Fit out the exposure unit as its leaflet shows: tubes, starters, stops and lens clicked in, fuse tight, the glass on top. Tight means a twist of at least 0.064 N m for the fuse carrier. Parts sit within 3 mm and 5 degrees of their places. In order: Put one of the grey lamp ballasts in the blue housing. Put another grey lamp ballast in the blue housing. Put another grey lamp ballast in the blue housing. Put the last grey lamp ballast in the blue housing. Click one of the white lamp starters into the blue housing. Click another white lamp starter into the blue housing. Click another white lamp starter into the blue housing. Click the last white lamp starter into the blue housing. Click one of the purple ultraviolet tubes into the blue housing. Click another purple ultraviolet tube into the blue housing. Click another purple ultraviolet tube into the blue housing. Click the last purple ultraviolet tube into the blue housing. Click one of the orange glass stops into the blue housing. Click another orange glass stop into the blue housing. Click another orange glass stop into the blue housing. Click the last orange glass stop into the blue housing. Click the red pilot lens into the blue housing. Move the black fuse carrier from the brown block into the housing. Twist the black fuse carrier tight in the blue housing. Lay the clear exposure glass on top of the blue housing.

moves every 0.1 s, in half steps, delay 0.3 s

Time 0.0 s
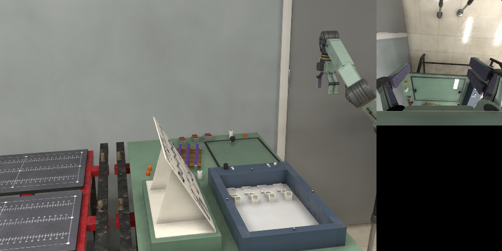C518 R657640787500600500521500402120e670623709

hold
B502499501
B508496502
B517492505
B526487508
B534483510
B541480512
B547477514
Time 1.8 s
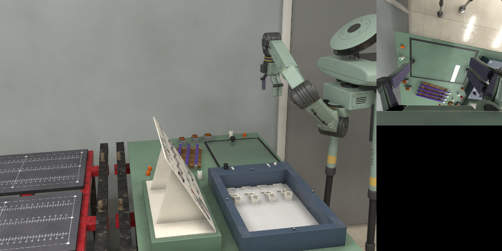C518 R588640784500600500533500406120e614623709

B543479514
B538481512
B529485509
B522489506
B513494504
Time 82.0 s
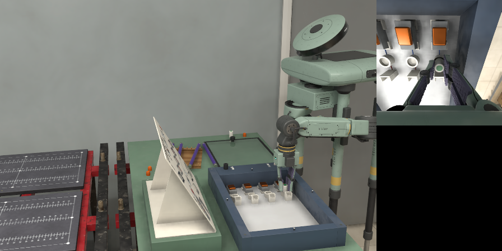C518 R588702664500600500599500515019e673653692

hold
hold
hold
hold
R500486500
R498462500
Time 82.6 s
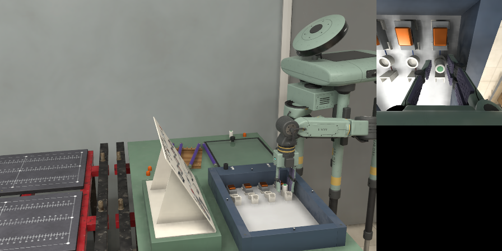C518 R587702664500600500599500515036e672654692

R496444517
R490442539
R485448570
R480458597
R477466613e495462513
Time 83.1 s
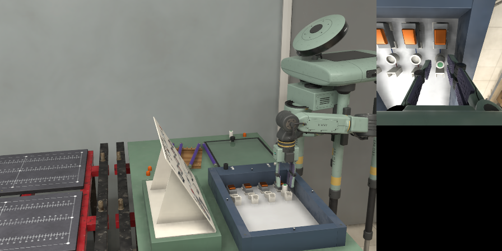C518 R587694666500600500599500515036e672649693

R474476621e491462511
R473484625e483464506
R473488625e468486485
R475488627e457492476
R475492627e438500464
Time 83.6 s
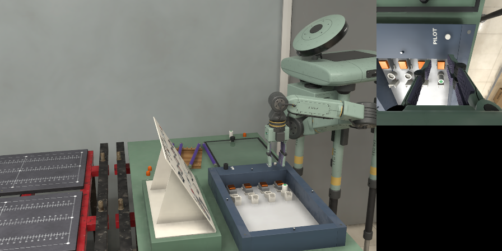C518 R581684693500600499599500515036e669639695

R475496627e426494463
R473498627e406492461
R473498625e386490463
R473498625e364490468
R471500628e345486480
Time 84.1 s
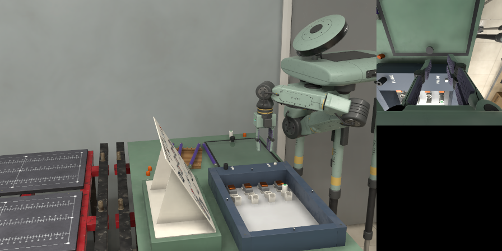C518 R574682727500600499599500515036e652636688

R471500628e324492494
R469500630e306500510
R469502626e300512531
R471504628e299520555
R473504627e317516579
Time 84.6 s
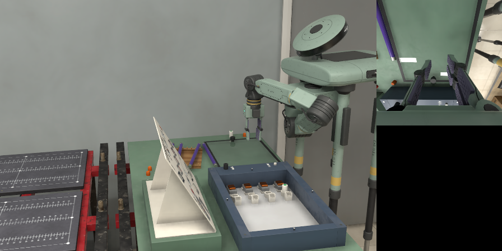C518 R567682760500600499599500515036e609632685

R473504627e341510597
R473504625e362512609
R473508627e374520620
R473512627e398514621
R475518625e412522624
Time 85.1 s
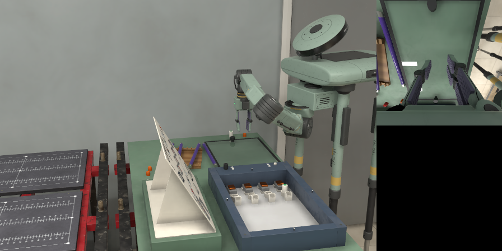C518 R560682793501600499599500515036e564634707

R474524623e430520622
R475532613e451514608
R479538593
R486540562
R491540533
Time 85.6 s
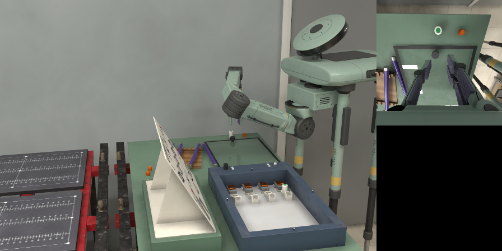C518 R553687825501600499599499515036e543638739

R495534513
R498524502
R500514500
R500506500
hold
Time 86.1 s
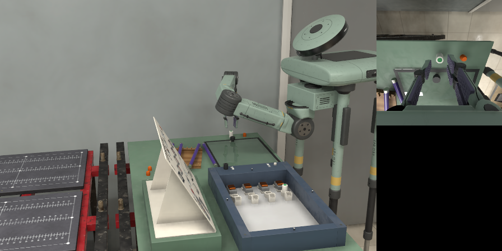C518 R551696836500600499599500515036e540641747

hold
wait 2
R500514500
R502526500
R502534500
R500532500
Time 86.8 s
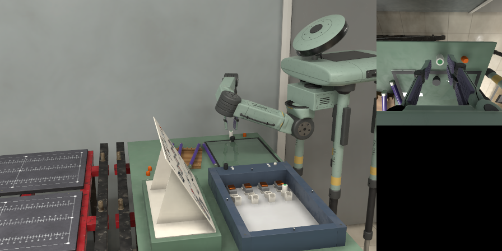C518 R551697836500600500599500515036e539642747

R500524500
R500514500500500500464
R500506500
R500504500
hold
